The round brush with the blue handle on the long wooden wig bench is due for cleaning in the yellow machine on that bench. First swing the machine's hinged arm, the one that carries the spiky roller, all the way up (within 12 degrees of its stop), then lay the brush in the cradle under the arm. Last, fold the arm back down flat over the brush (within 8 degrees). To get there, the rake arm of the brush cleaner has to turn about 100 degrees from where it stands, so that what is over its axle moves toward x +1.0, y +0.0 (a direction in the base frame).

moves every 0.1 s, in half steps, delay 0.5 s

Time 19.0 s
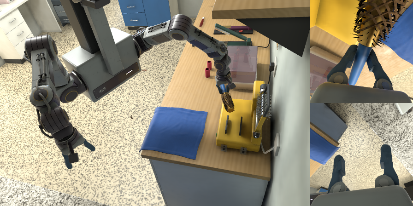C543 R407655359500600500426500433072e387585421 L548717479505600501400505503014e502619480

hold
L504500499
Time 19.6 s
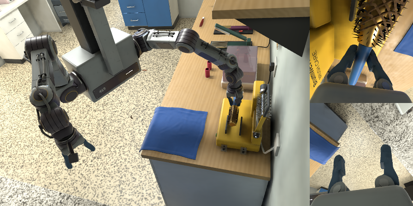C543 R407655359500600500426500433072e387585421 L558726465506600498405506531014e507634479

L502498501
hold
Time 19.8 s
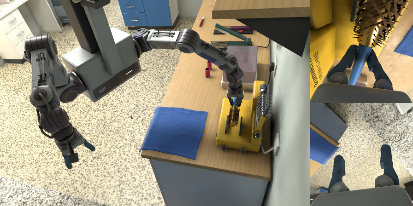C543 R407655359500600500426500433072e387585421 L559726465507600498405507531014e508634480

L501500502
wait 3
L501508498
L501520496
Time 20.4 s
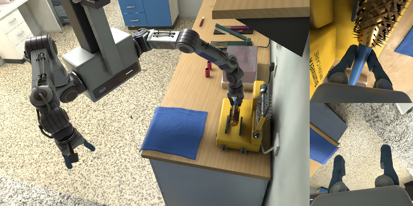C543 R407655359500600500426500433072e387585421 L559726465507600498405507530014e508634480

L501536496
L502548494
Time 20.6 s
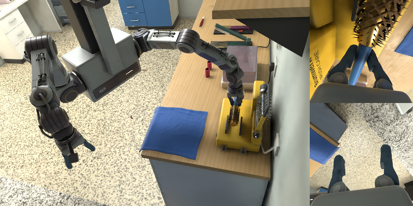C543 R407655359500600500426500433072e387585421 L559726465507600498405507530014e508634480

L501554496
L498554499
L496542501
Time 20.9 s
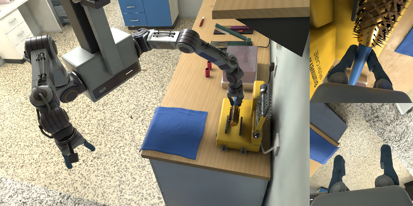C543 R407655359500600500426500433072e387585421 L559726465507600498405507530014e508634480

L498530501498500499520
hold
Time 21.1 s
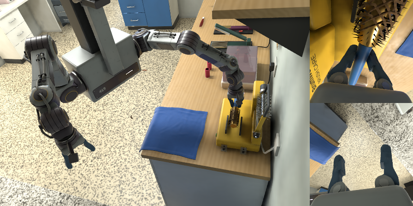C543 R407655359500600500426500433072e387585421 L559729465506600498405507530014e508637480

L500506500500500500500
hold
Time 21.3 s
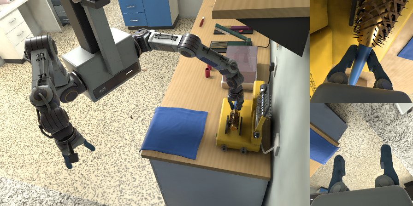C543 R407655359500600500426500433072e387585421 L559734465506600499405507530014e509641480

hold
L500500500
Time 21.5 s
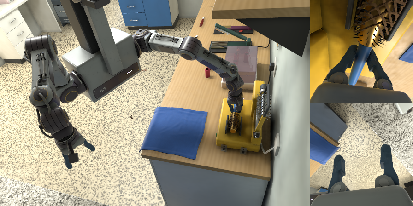C543 R407655359500600500426500433072e387585421 L559738465506600498405507530014e510645481

hold
hold
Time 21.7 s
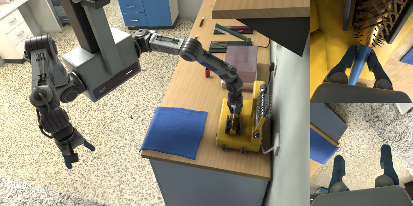C543 R407655359500600500426500433072e387585421 L559740465507600498405507530016e510646481

L500486500
L498466499
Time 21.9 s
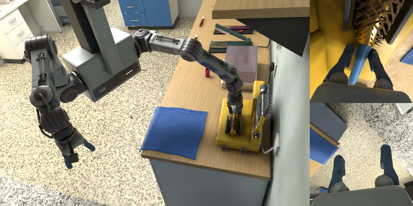C543 R407655359500600500426500433072e387585421 L559740465507600498405507530030e510646481

L499432498
L499402496
L501380490497500497500
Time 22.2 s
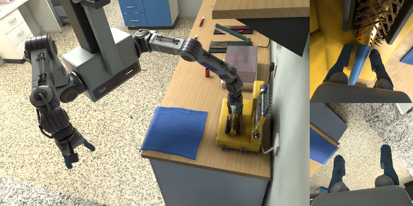C543 R407655359500600500426500433072e387585421 L559740465507600498405507530034e510646481

L502368486496502493500
L503364482491502487500
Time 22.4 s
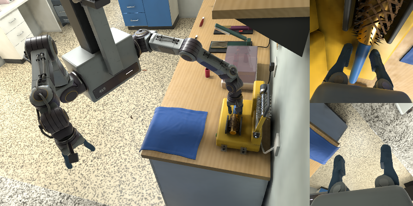C543 R407655359500600500426500433072e387585421 L559739465507600498405507530034e510646481

L507362477487504482500
L513362470482504476500
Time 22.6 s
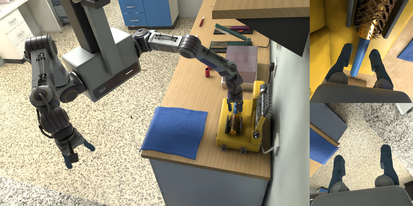C543 R407655359500600500426500433072e387585421 L558733464507600498405507530034e509641480

L519364462478506469500
L525372449470508460500
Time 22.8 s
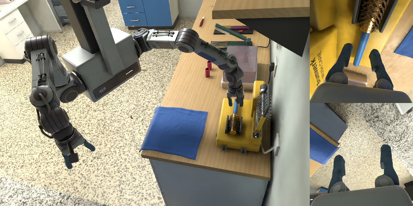C543 R407655359500600500426500433072e387585421 L559722463508600497405509530034e507633479

L531384436466508453500
L546408426461508447500
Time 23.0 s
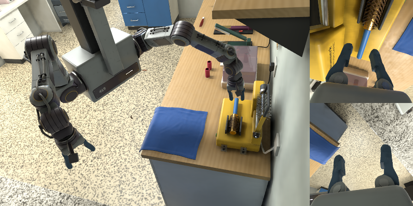C543 R407655359500600500426500433072e387585421 L559710462513599494406514531034e503624478

L563436420461508447500
L576480418470508458500
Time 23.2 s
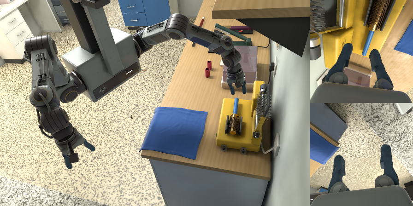C543 R407655359500600500426500433072e387585421 L560698459521597488408524531034e499615479

L581518419481506474500
L574544432489502487500
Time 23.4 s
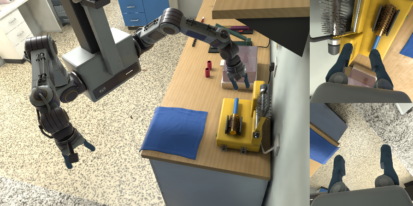C543 R407655359500600500426500433072e387585421 L562686454532592478413538530034e494609479

L559552446494500492488
L540544464
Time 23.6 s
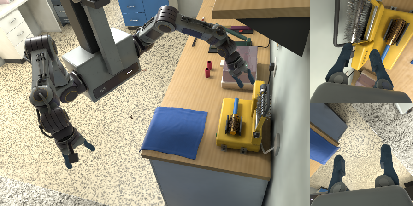C543 R407655359500600500426500433072e387585421 L567679448546583467421554527034e490605479

L525532478499500498474
L513518489
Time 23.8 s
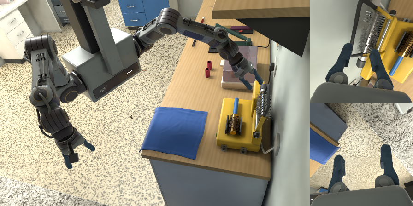C543 R407655359500600500426500433072e387585421 L574677441554574459428566524034e491607478

hold
hold
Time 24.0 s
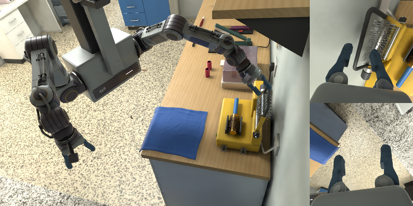C543 R407655359500600500426500433072e387585421 L580681434556571457431568522034e496615477

hold
hold
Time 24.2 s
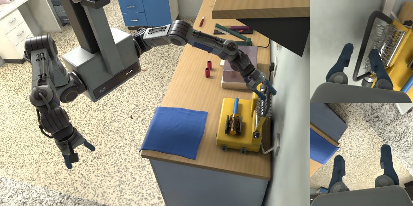C543 R407655359500600500426500433072e387585421 L583685431557570457432569522029e500621476

hold
hold
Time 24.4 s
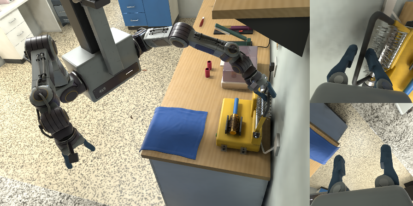C543 R407655359500600500426500433072e387585421 L584686431557570457432570522012e502624476

L491496502
L477494506
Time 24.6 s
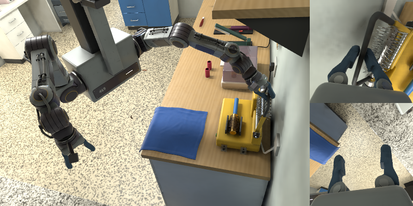C543 R407655359500600500426500433072e387585421 L584686430557570457432570522007e502624476

L449496517
L424502526
L405512533
L398524535
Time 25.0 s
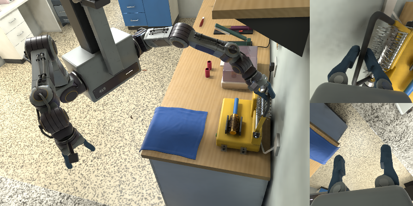C543 R407655359500600500426500433072e387585421 L584686430557570457432570522007e502624476

L399536533500500500500e442464483
L399548531e461470497
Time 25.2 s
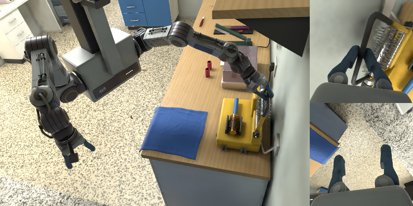C543 R407655359500600500426500433072e387585421 L582686431557569456432570522007e501623476

L406562531501500498500e482480503
L413572529501500498500e502494507
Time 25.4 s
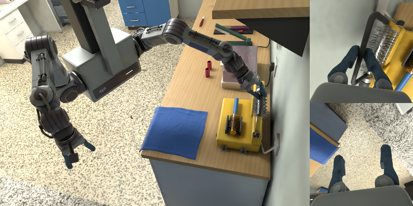C543 R407655359500600500426500433072e387585421 L575686433557569456432570522007e496618474

L422584525501500496500e510518493
L431594522499500496500
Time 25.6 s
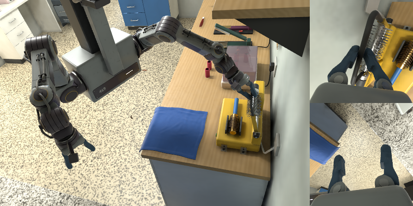C543 R407655359500600500426500433072e387585421 L566688436558569456432570521007e490613472

L443600519
L454598516499502498500e531566480
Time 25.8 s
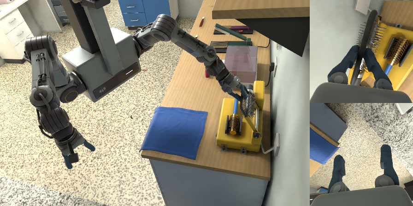C543 R407655359500600500426500433072e387585421 L558692439558568456433571521007e485610471

L470590510499500498500e536566490
L482576505499500498500e531562492
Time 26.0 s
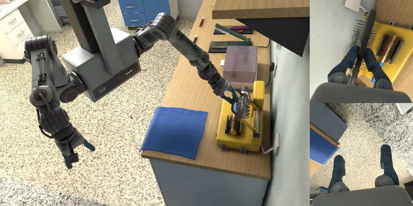C543 R407655359500600500426500433072e387585421 L550698442559568456433572521007e485609472

L491558502501500498500
L496538501501500498500
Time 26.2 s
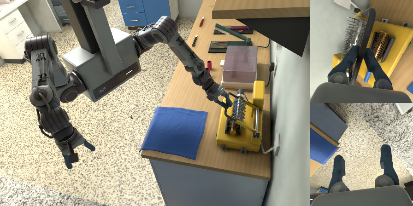C543 R407655359500600500426500433072e387585421 L544707444560567456434573521007e486612470

L498520499
hold
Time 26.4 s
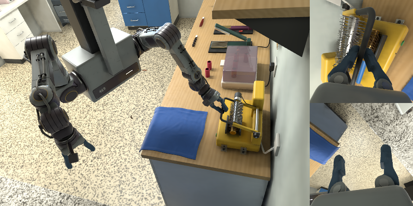C543 R407655359500600500426500433072e387585421 L541715445560566455435573521007e488618468

hold
L500500500
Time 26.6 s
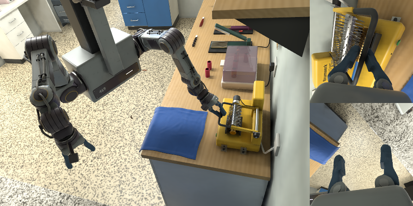C543 R407655359500600500426500433072e387585421 L539722445561565455436574520007e491624467

hold
L500500500500500500523
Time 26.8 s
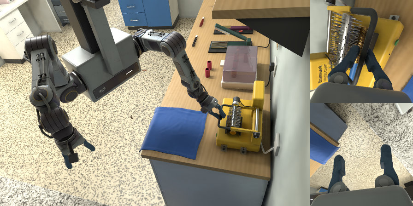C543 R407655359500600500426500433072e387585421 L539725445561565455436574520007e492627466

hold
L500500500
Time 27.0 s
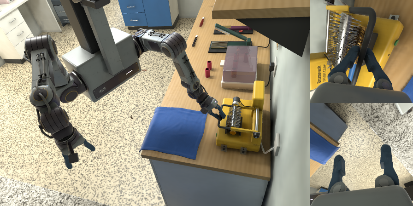C543 R407655359500600500426500433072e387585421 L539726445561565455436574520007e492628466

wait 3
L499498502
L493490504
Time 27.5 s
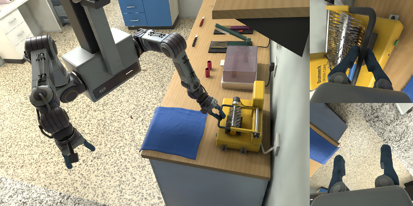C543 R407655359500600500426500433072e387585421 L539726445561565455436574520007e492628466

L482480512
L464460523
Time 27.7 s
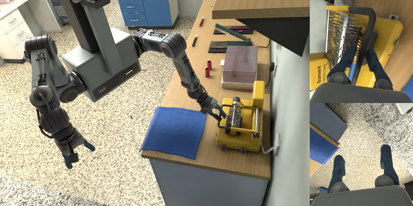C543 R407655359500600500426500433072e387585421 L539726445561565455436574520022e492628466

L450440538500500500540
L439422545500500500540e465418519
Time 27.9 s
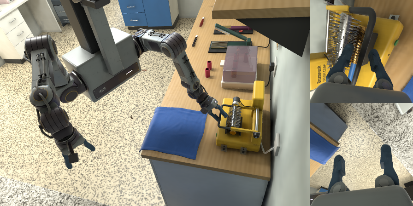C543 R407655359500600500426500433072e387585421 L539726445561565455436574520030e492628466

L437412546500500500540e474406540
L444412542500500500540e474408549
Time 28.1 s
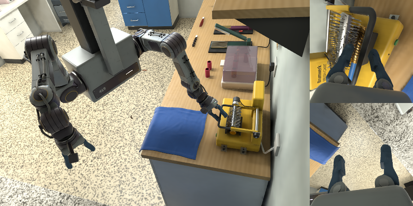C543 R407655359500600500426500433072e387585421 L539725446561565455436574520030e492628466

L454420537500500500536e468418547
L468438526
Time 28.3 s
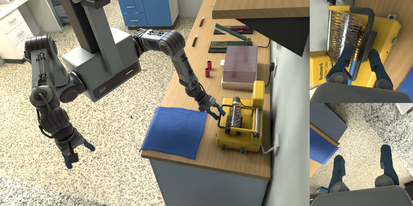C543 R407655359500600500426500433072e387585421 L536722447561565455436574520030e491625466

L479458515
L490478507
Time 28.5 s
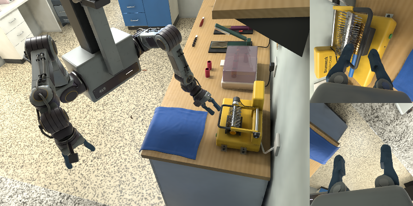C543 R407655359500600500426500433072e387585421 L531716451561565455436574520030e488618468

hold
hold
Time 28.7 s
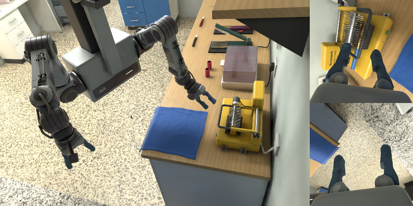C543 R407655359500600500426500433072e387585420 L525708455561565455436574520044e485609472

hold
hold
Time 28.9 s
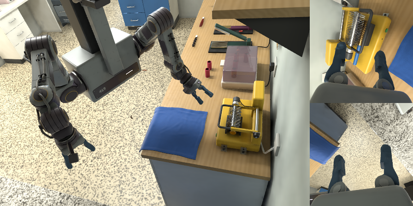C543 R407655359500600500426500433072e387585420 L522701458561565455436574520062e482603475

hold
hold
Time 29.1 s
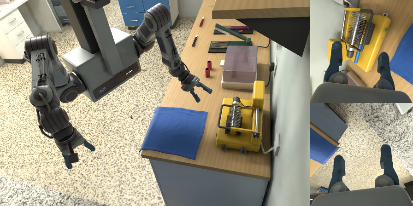C543 R407655359500600500426500433072e387585421 L521699459561565456436574520072e480601477

hold
hold
